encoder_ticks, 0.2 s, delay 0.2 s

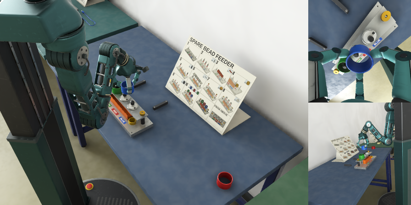R joints -74 4 141 -15 -106 -166, 192 283 160, 0 0 -100, -64 -77 0, 53, tips 0 -35 144, 30 17 142, -30 17 142. Torso joints 721. Base. Camera 435 -774 1078, -8 72 -69, 99 10 -1
1210,2093,3650,1872,836,162,53,0,-35,144,30,17,142,-30,17,142,721,0,0,2048

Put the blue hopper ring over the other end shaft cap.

1210,2094,3648,1872,837,162,38,0,-25,140,20,11,139,-20,11,139,721,-20,2,1940
